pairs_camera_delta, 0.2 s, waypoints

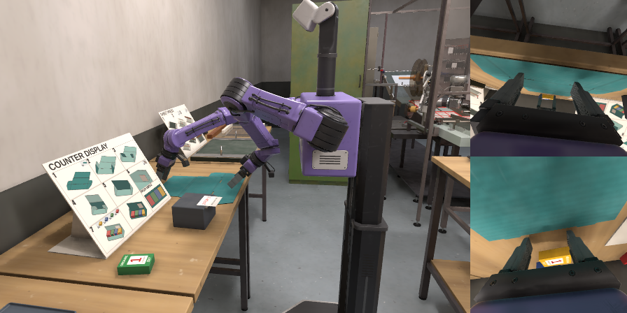R -332 105 1409, -37 87 33, -20 27 -94, 70. L -1 100 1345, -66 64 39, -28 27 -92, 94. Base. Camera 1374, -3 -96 -27

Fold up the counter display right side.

R: position x=+1 y=+7 z=+2 rotation rx=-0.2 ry=+0.1 rz=-0.2 | base forward=+0 left=+0 turn_left=+0.0
